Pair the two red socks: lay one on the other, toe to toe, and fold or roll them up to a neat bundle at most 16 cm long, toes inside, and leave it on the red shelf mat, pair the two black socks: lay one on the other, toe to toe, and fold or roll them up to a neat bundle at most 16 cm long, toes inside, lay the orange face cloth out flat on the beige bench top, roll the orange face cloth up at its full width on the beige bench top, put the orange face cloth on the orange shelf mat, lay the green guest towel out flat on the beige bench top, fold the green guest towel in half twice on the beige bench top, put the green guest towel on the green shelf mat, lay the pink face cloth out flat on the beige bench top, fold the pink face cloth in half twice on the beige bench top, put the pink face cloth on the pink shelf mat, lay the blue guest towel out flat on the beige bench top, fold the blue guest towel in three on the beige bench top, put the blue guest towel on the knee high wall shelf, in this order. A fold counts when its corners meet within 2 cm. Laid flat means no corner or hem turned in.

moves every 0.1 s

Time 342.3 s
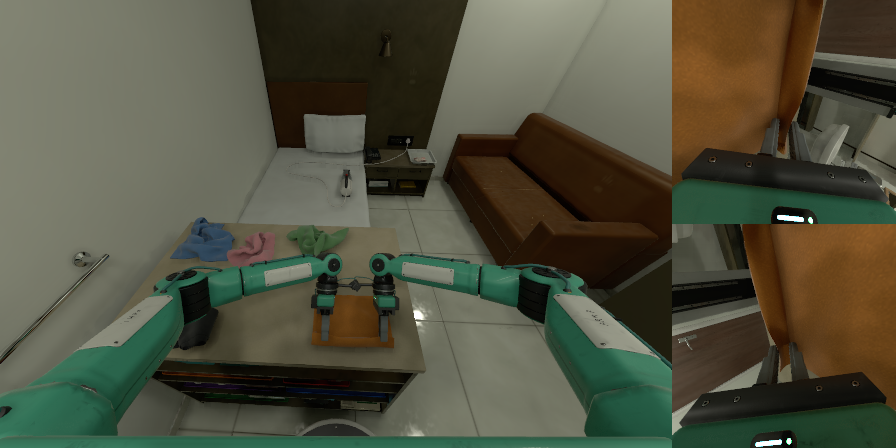C540 R532673318496566425503575566016e606601311 L489673318496565424497424435016e413611317 E500542

R500497503 L499498503
R500497510 L500498510
R500497514501500499500 L501496515502500500500
R500496515504500499504 L501495515505500500505
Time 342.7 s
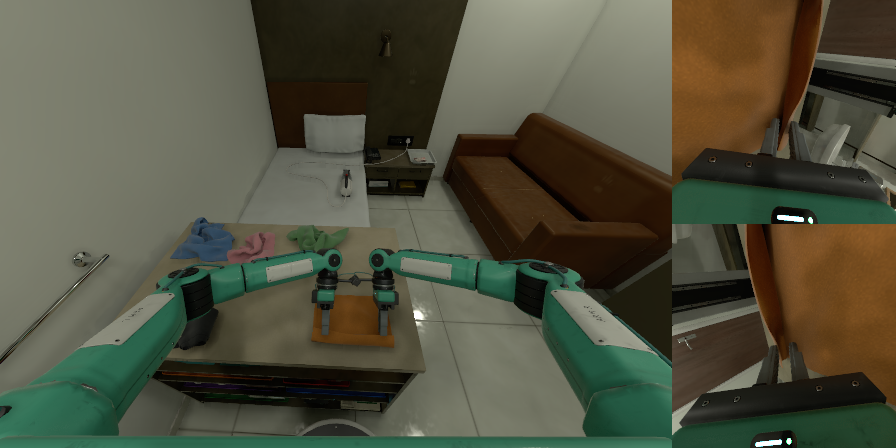C540 R532672322497567425503575567016e604599313 L489672323496567426497425433016e414610318 E500542

R499494508509500500500 L500494508509500500500
R500493501513500500508 L499494501513500499509
R500493498515500499500 L499493498515500499500
R500494498515500499504 L500493498515500499504
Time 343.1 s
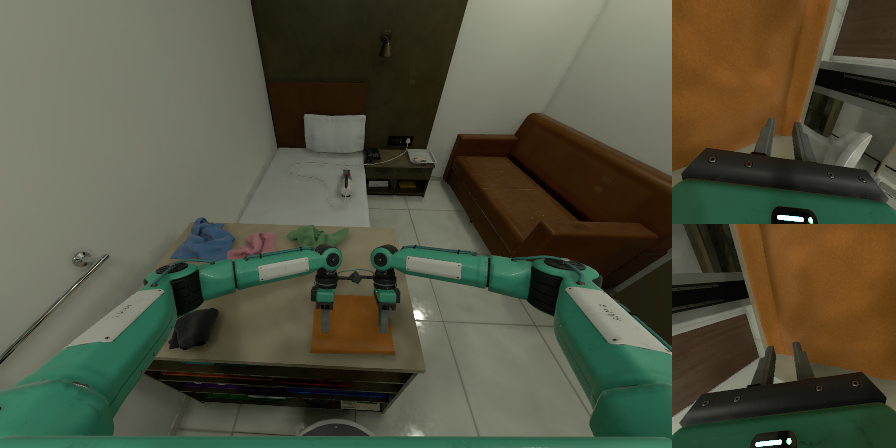C540 R532669324497580440504560580030e609596313 L489669325497580440496440420030e409606319 E500542

R499494499515500499500 L500494499515500499500
R499494499515500500504 L499494499514500499504
R500497495516500499500 L499497495515500500500e488491501
R500499491516500499503e512491495 L499499491517500500503
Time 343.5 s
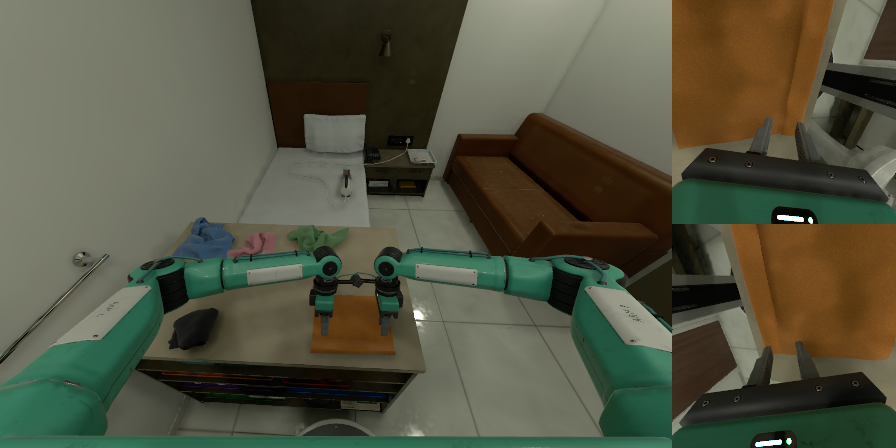C540 R532668323498590457504543590034e615592310 L489668324497590456495456410034e403603319 E500542

R499500489517500499500 L499499490517500499500
R500500489517500499504 L499499489517500499504
R499500489517500499500 L499500489517500499500
R499500490517500500503 L499500489517500499503
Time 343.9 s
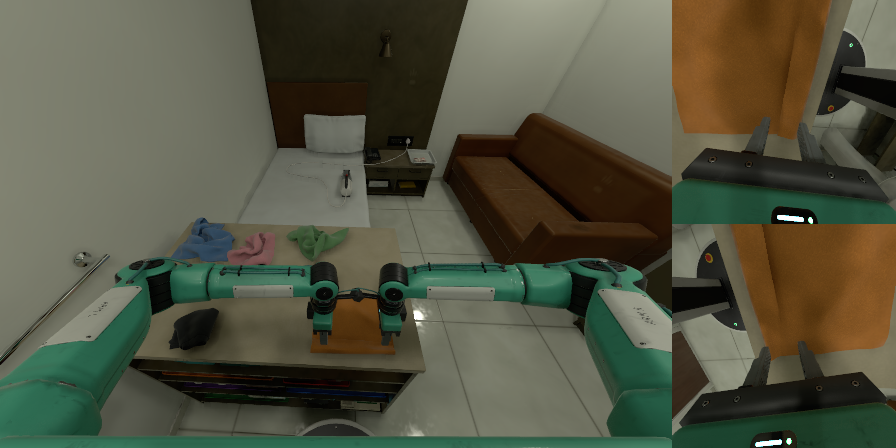C540 R532668319500599485505515599044e619590308 L489668319499599484495484401044e398601318 E500542

R499500489517500500500 L499500489517500500500
R499500490516500499500 L499500490516500500500
R500499493510500499500 L499499493510500499500
R500499497504500500500
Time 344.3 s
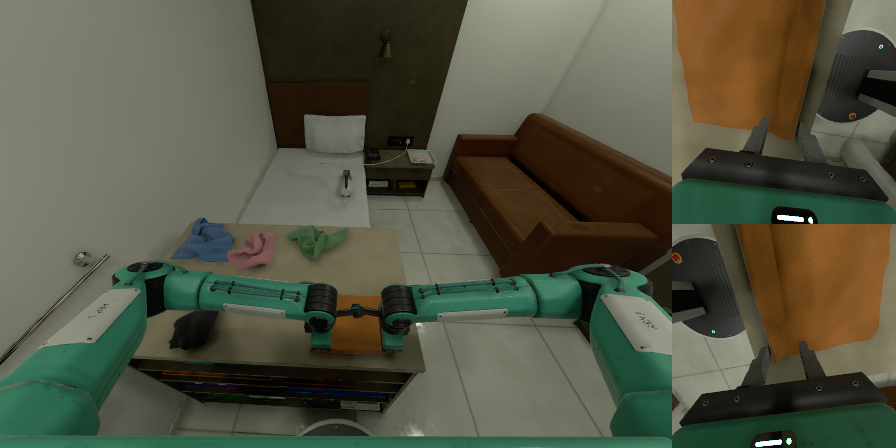C540 R532668316500600503505497600044e621591306 L488668316500600503495503400044e397602317 E500542

hold
L500500500
R499501498500500500494 L500500498500500500494
R499504489 L500504490
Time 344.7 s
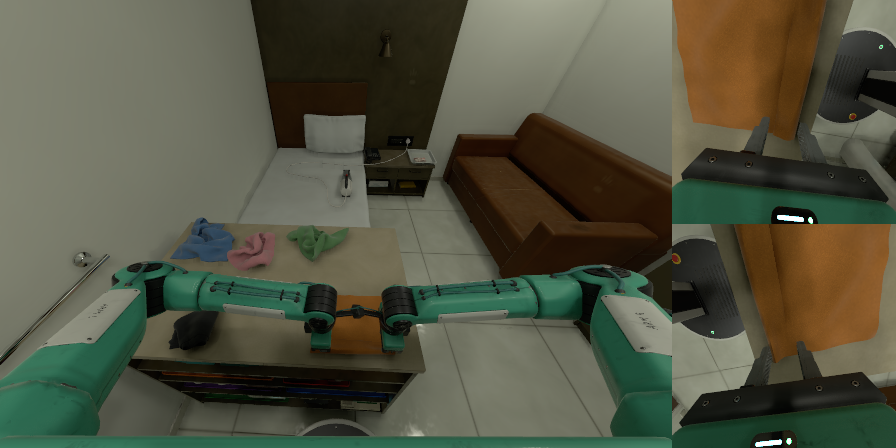C540 R532669315500600504505496600038e621592305 L488668316500600503495503400043e396602316 E500542

R499508481 L499509483
R499510485 L499510487
R499510493 L500510495
R500509499 L500510500
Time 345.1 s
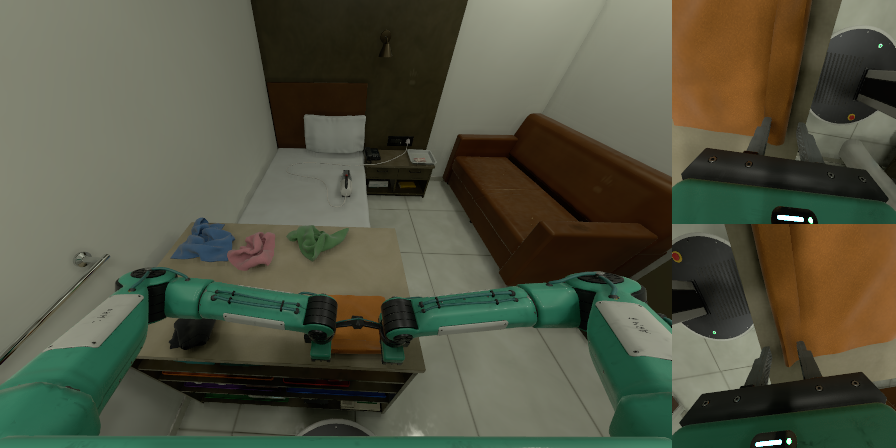C540 R531673310500600504505496600038e621595304 L488673312500600503495503400038e397605315 E500542

R500509500e498501502 L500510500
R500509499 L499510499
R500508499500500500494 L499509499500500500494
R500505501 L499505501501500500500
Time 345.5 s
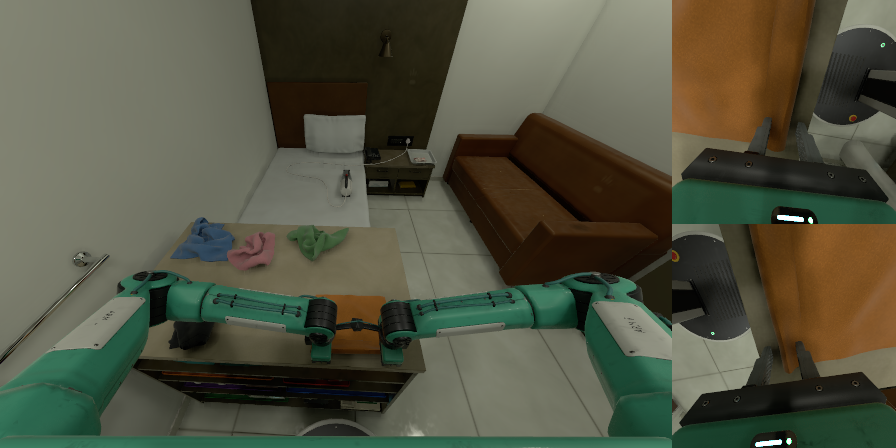C540 R532677311500600504505496600032e620596304 L488677312500600503495503400032e397607314 E500542

R500502502501500500490 L500503502501500500488
R500502503 L500503503501500500500
R500502502500500500496 L500503503501500500494
R500501503 L500503503499500500500
